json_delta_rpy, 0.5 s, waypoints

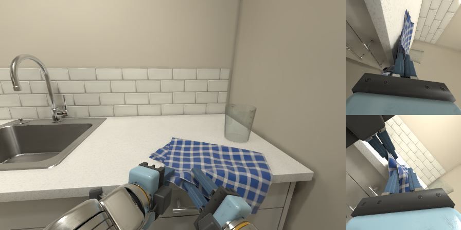R 57 388 947, -33 94 10, 53 10 84, 27. L -7 403 955, 46 84 -27, 13 24 96, 6. Camera -22 94 1202, 9 95 -29, 100 -9 0

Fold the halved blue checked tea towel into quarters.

{"right": {"position": {"x": 0.6, "y": 2.6, "z": 0.1}, "rotation": {"roll": 2.0, "pitch": 0.2, "yaw": 0.4}}, "left": {"position": {"x": 0.1, "y": 0.1, "z": 0.0}, "grip": 0.03}}
